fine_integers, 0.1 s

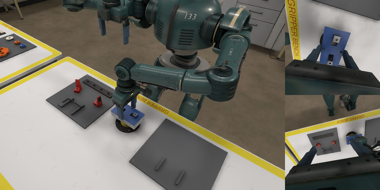R 313 -162 1109, 0 0 -100, 0 100 0, 110. L 429 -6 875, 0 0 -100, 100 0 0, 69. Base. Camera 825 345 1459, -60 -42 -68, -59 80 3
31255,-16209,110931,-1,31411,-7,11000,42876,-647,87524,22180,22207,59,6914,0,0,0

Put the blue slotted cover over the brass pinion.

31289,-16222,110911,1,31417,-4,11000,42849,-603,87576,22151,22223,83,5920,-4,-5,0
